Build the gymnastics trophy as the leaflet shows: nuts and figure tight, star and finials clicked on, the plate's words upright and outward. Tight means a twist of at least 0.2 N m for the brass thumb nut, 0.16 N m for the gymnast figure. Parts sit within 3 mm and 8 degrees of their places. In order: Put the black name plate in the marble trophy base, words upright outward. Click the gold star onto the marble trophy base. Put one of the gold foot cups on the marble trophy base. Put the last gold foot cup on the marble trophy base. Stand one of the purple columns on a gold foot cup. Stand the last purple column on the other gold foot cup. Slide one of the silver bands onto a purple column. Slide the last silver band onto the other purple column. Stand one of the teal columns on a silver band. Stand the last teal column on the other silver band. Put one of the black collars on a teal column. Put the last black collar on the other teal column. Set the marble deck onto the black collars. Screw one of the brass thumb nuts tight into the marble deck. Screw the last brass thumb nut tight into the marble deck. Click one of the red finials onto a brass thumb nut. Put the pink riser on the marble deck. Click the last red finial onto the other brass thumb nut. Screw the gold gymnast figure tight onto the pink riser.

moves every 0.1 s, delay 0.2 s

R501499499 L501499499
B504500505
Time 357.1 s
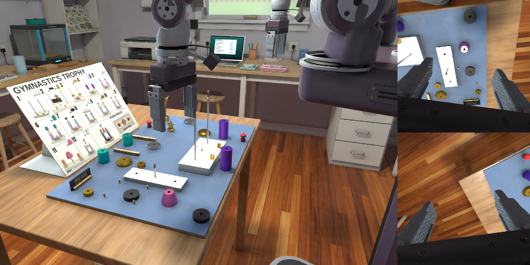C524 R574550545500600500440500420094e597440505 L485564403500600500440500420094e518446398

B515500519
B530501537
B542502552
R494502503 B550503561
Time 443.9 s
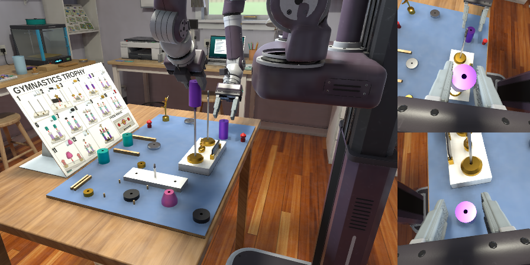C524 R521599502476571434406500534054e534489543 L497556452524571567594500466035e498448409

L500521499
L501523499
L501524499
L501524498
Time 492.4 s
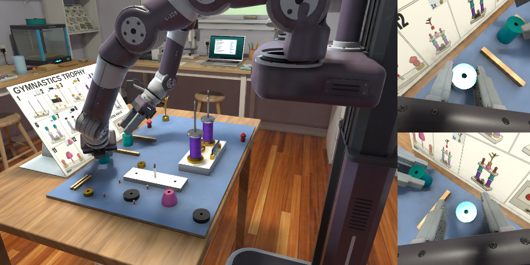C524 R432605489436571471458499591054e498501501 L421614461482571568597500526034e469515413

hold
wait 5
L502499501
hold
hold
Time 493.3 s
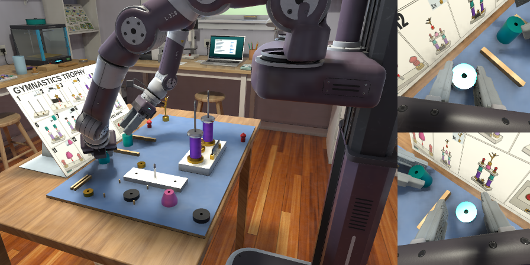C524 R432605489436571471458499591054e498501501 L421614461482571568597500526034e469515413

hold
L501498500
hold
L501495500
L501492500
L502486499
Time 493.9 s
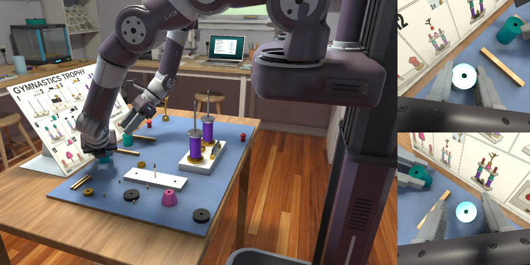C524 R432605489436571471458499591054e498501501 L421614461482571568597500526034e469515413

L504481498
L507473496
L511466495500501500500
L517461494500503500500
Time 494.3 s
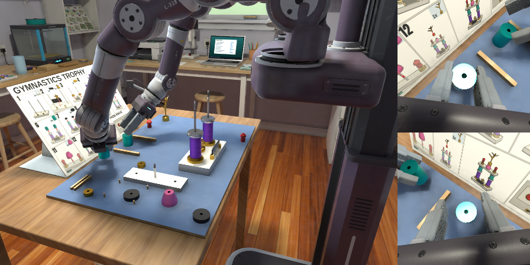C524 R432605489436571470458499591054e498501501 L421608461481571568596500526034e469509413

L522460494500505500500
L529462494500508499500
L534465494500510499500
L538467496500513499500
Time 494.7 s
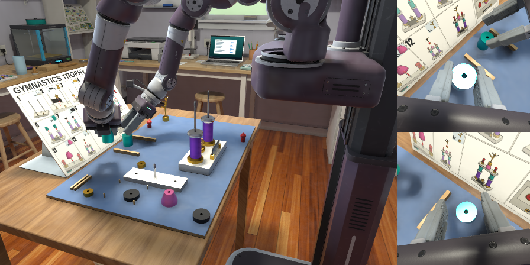C524 R432605489436571470458500591054e498501501 L429592458483571569597501522034e471492411

L541467498500515499500
L543468498500515499500
L543468498501515499500
L544470497501515499500
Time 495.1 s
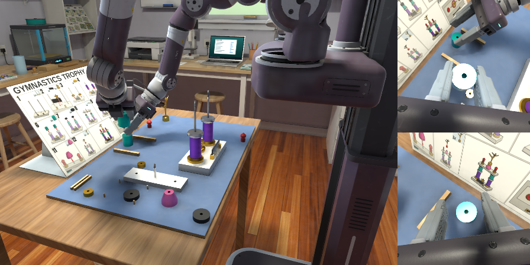C524 R432605489436571470458500591054e498501501 L442580456494571570600501508034e476477409

L544471497500515499500
L543471497500515499500
L542471496500515499500
L541473496500513499500
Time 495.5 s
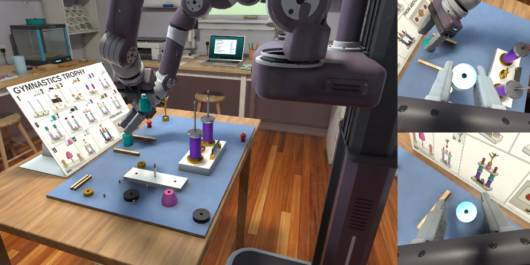C524 R432605489436571470458500591054e498501501 L462566455510571570599501485034e483463408

L539478496500511499500
L535485497500508499500
L532492498500505499500
L530496499
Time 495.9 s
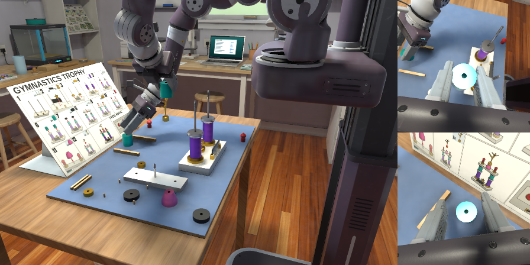C524 R432605489436571470458499591054e498501501 L478556453521571567595501469034e492452408

L528498499
L526499499500501500500
L524500500
L518502500
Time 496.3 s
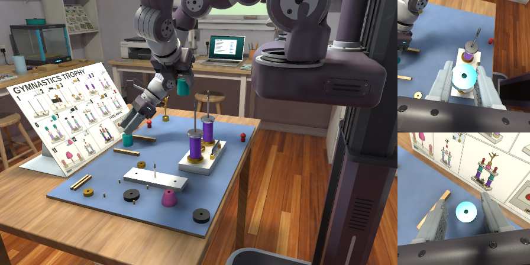C524 R432605489436571470458499591054e498501501 L490555452524571566594500467034e498449408

L512503499
L506504499
L503504500
L501505500
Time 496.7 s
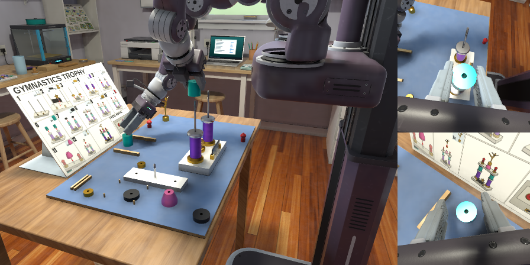C524 R432605489436571470458499591054e498501501 L496556452524571566594500466034e500448408

L501504500
L501503500
L501502500
L501501500
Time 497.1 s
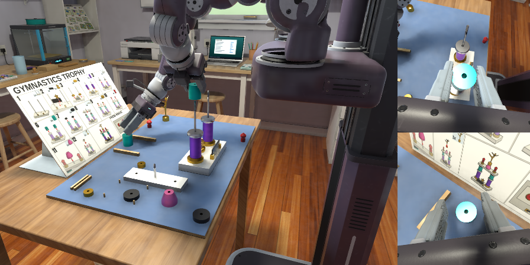C524 R432605489436571471458499591054e498501501 L496558452524571566594500466034e499450409

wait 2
L502500501
hold
L501500501
L501501501
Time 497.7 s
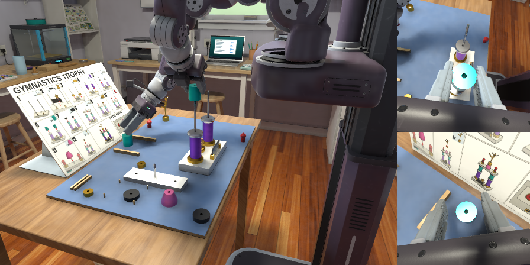C524 R432605489436571471458499591054e498501501 L496559452524571566594500466034e499451409

L501502501
L501503500
L501504500
L501504500
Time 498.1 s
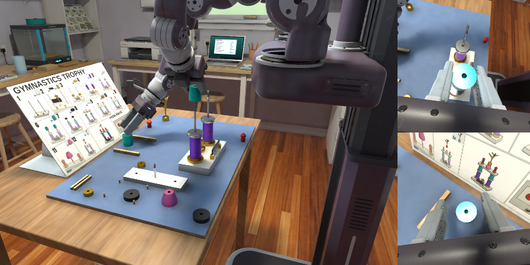C524 R432605489436571471458499591054e498501501 L496559453524571566594500466034e498451409

L502504500
L502504500
hold
L501501500
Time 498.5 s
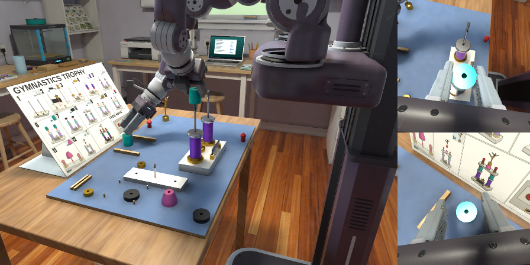C524 R432605489436571471458499591054e498501501 L496561453524571566594500466034e497453410

hold
hold
hold
hold
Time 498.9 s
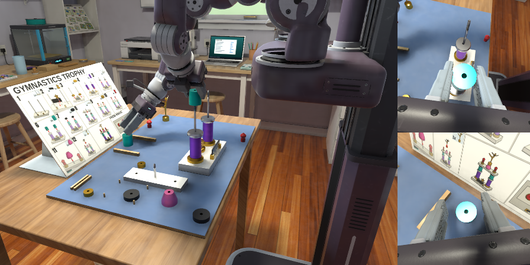C524 R432605489436571471458499591054e498501501 L496562453524571566594500466034e497454410

L501500500
L500503500
L500506500
L501510500
L501514499
L501518499
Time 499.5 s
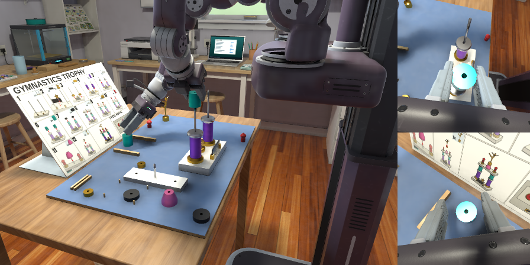C524 R432605489436571471458499591054e498501501 L496564453524571566594500466034e496455410

L501520499
L501521500
L501520499
L501519499
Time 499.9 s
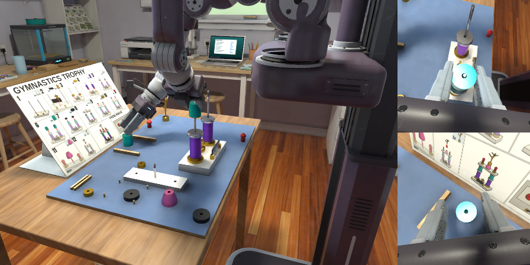C524 R432605489436571471458499591054e498501501 L496572453525571566594500466034e492462411

L500517500
L501514500
L501510500
L501506500
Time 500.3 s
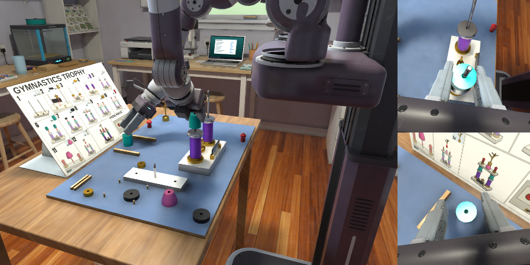C524 R432605489436571471458499591054e498501501 L496581453525571566594500466034e488470412

L501504500
L501502500
hold
hold
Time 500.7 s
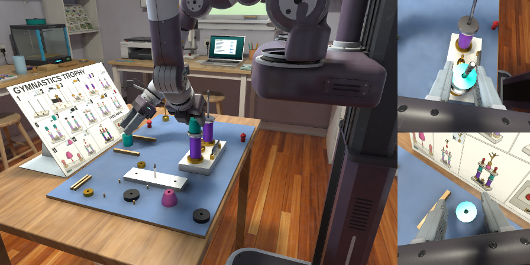C524 R432605489436571471458499591054e498501501 L496584453524571566594500466034e487473412

L501500500501500500514
hold
L501499500500500500500
hold
hold
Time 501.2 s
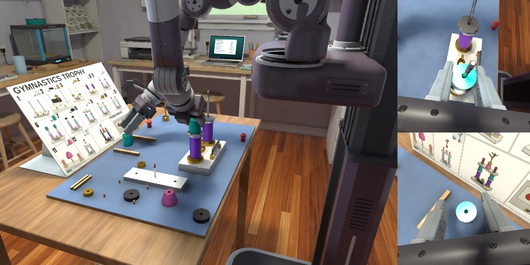C524 R432605489436571471458499591054e498501501 L496584453524570567594500466034e487474412

hold
hold
L501499499
L501498498
L500496496
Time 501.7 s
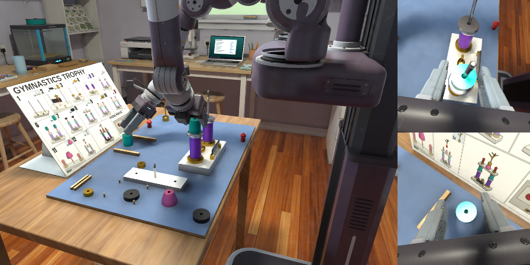C524 R432605489436571471458499591054e498501501 L496584453524571566594500466048e487474412

L499493493
L497492489
L493492485
L489495479
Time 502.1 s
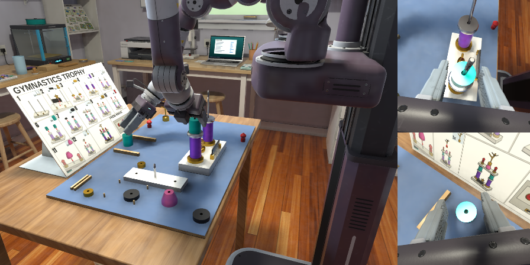C524 R432605489436571470458499591054e498501501 L496582451524571567594500466048e487472410

L486498475499500500512
L482502473496500502500
L480505473492500503500
L476509474488500504500
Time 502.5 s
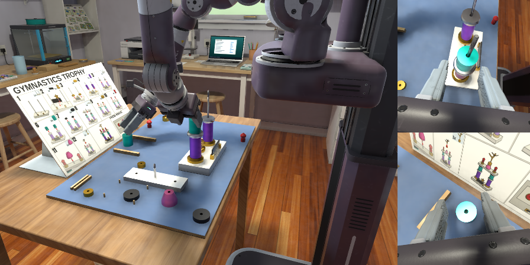C524 R432605489436571470458499591054e498501501 L491580443524571566594500466059e485470403

L474513476485500505500
L472515476483500506500
L471515475482500507500
L472515474482500507500
